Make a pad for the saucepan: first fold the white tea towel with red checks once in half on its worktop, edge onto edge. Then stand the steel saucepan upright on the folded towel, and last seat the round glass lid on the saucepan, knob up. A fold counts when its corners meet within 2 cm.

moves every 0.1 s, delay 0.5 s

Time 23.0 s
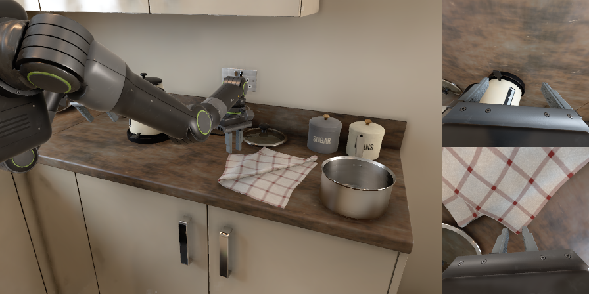C524 R514624508500600500417500444028e483575442 L402601522535588532413518546110e361603455

R498503499
hold
hold
hold
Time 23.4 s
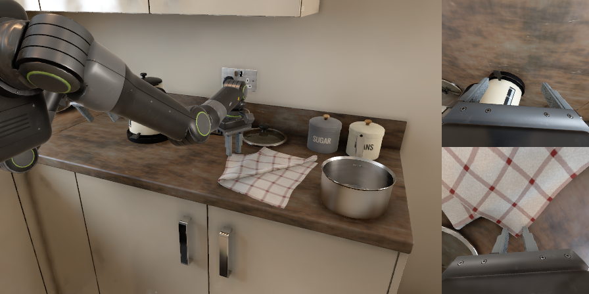C524 R514627508500600500418500443028e483576441 L402601522535588532413518546110e361603455

R499500499500500500490
R499500499500500500490
R499501499500500500490
hold
R499501498500500500491
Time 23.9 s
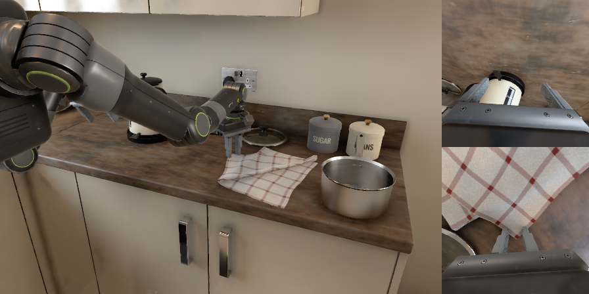C524 R514628508500600500418500443028e482576441 L402601522535588532413518546110e361603455

R499501498500500500491
R499501498500500500491
R499502498500500500493
hold
R498501498500500500495
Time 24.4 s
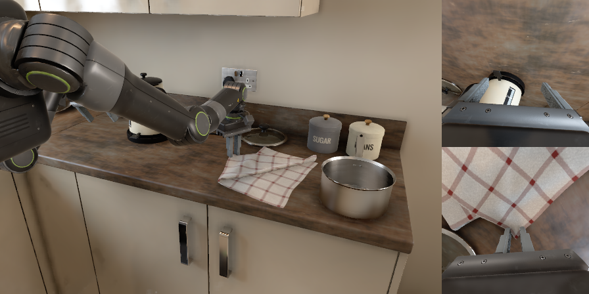C524 R514628508500600500418500443018e483576441 L402601522535588532413518546110e361603455

hold
hold
hold
hold
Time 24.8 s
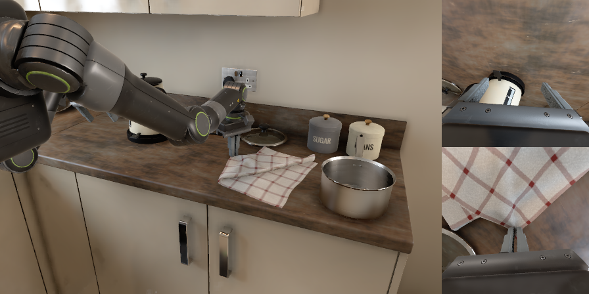C524 R514628508500600500418500443005e483576441 L402601522535588532413518546110e361603455

R501491495504501502500
R503482490508503505500
R505473485512504507500
R506467480514504509500
R508465475515504509500
R510466471514504508500
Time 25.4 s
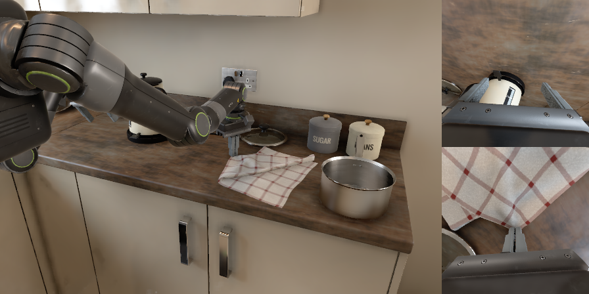C524 R514628508500600500418500443002e483576441 L402601522535588532413518546110e361603456

R512468468513503508500
R513470465513503508500
R514472462513503508500
R514475461514503508500
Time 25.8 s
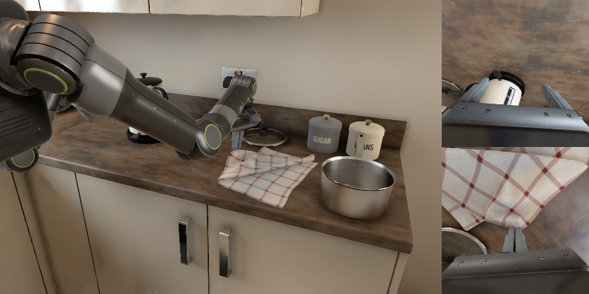C524 R516619503493599514415502447002e491580427 L402601522535588532413518546110e361603455

R515482459515504508500
R515490458516505508500
R515501459517506508500
R514511461517507507500
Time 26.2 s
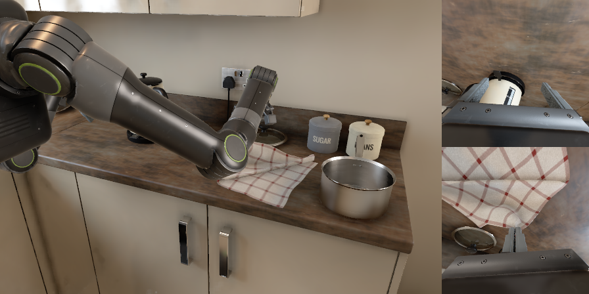C524 R522603488481591537412502452002e505578404 L402601522535588532413518546110e361603456

R514518463516507506500
R513522466516507506500
R511524470514507505500
R509524474512505504500
